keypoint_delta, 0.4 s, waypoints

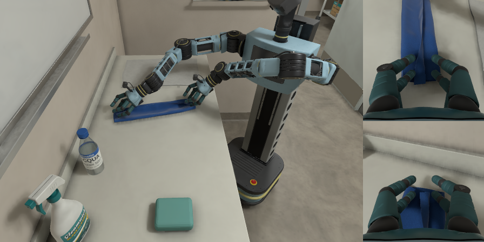R -302 716 892, -80 49 -34, -39 0 92, 29, tips 19 -22 131, 19 24 131, -19 25 131, -19 -25 131. L 40 717 980, -71 70 -2, -16 -13 98, 30, tips 19 23 131, 19 -24 131, -19 -25 131, -19 25 131. Camera 1657, 0 66 75, 100 -1 0

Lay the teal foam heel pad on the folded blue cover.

R501500496503501496499501505t500497500i500501500m500501500r500500500 L501499496499500504500501495t500502500i500498500m500500500r500500500
